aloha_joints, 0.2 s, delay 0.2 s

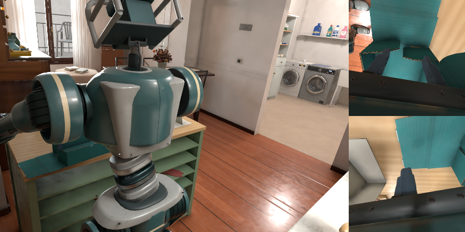R joints 50 51 -60 93 54 -73 26, 539 -298 93, 34 0 -94, -20 98 -7, 0. L joints 60 20 -68 77 59 -92 -38, 515 92 83, 2 0 -100, 100 1 2, 68. Torso joints 454. Base. Camera -579 383 663, 69 -63 -36, -65 -76 10
[1.042, 0.344, -1.195, 1.350, 1.032, -1.607, -0.667, 0.62, 0.879, 0.893, -1.053, 1.626, 0.947, -1.266, 0.450, 0.00, 0.454, 0.000, 0.000, 0.000]

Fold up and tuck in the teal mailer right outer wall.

[1.034, 0.331, -1.202, 1.307, 1.038, -1.597, -0.691, 0.62, 0.863, 0.897, -1.011, 1.480, 1.037, -1.219, 0.406, 0.00, 0.453, 0.000, 0.000, 0.000]
